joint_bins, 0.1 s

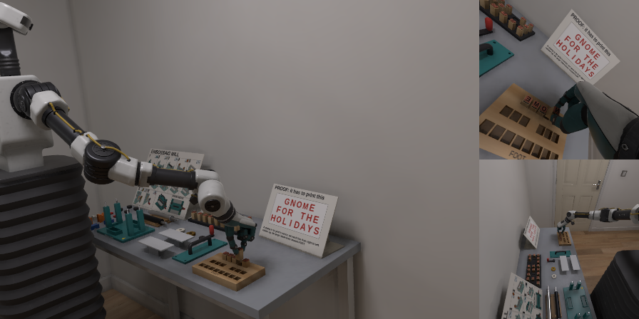R joints 5 57 54 87 -46 -47, 358 -656 76, 0 1 -100, 100 4 0, 4, tips 17 33 124, 17 61 126, 7 45 63, -10 43 56, -22 41 51. Torso joints 461. Base. Camera -437 -1559 595, 66 72 -20, 72 -68 -8

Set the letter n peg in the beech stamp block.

127 128 129 128 128 129 0 128 128 128 128 128 128 128 128 128 128 128 128 128 128 128 128 128 128 128
